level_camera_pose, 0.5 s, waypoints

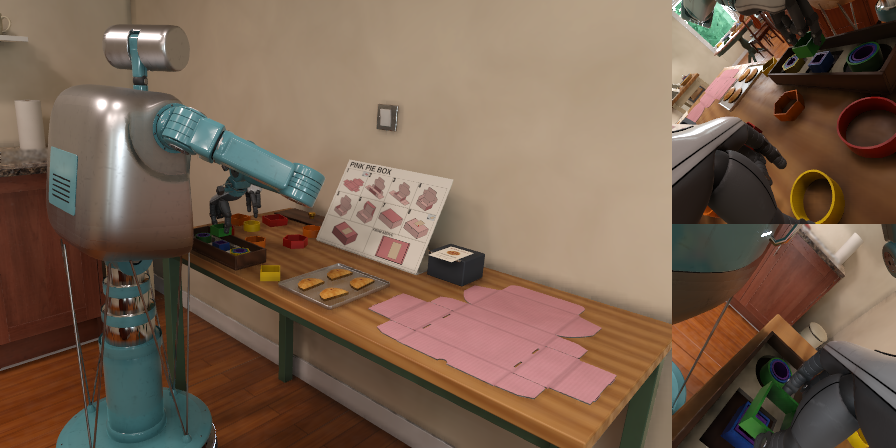R -335 480 1587, 0 100 0, -71 0 71, 26, tips 15 18 125, 15 74 125, 7 44 63. L -278 496 1849, 0 100 0, -43 0 90, 42, tips 15 -8 124, 15 -85 125, 6 -43 74. Base. Camera 562, 1 28 96, 100 -4 0
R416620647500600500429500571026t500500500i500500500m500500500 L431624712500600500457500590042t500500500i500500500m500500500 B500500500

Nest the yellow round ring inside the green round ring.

R416621646500600500428500570011t501514498i502486498 L430625712500600500469500595049t500505500i500494500 B500499500
